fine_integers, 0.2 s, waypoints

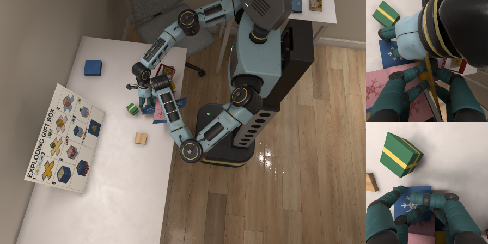R 496 116 831, -9 25 -96, 0 -97 -25, 15, tips 19 -49 131, 19 -18 102, -19 8 132, -19 -4 127. L 435 89 929, 13 -33 -94, -3 -94 33, 0, tips 18 5 128, 19 -7 130, -19 -4 130, -19 8 129. Base. Camera 270 706 2118, 2 -37 -93, -99 -12 2
49576,11630,83083,-28875,-178,1234,1495,1851,-4880,13117,1857,-1765,10248,-1857,840,13152,-1857,-360,12688,43515,8916,92898,27989,-143,1903,0,1810,458,12804,1857,-696,12984,-1857,-351,12963,-1857,764,12932,0,0,0

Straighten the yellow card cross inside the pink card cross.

49489,11765,82577,-28896,-164,1123,1475,1856,-4873,13123,1857,-1778,10228,-1857,840,13052,-1857,-752,13040,43633,8839,92899,27906,-255,2074,0,1750,-1061,11875,1957,2490,10652,-1757,2640,11067,-1757,-3166,9295,-5,2,0
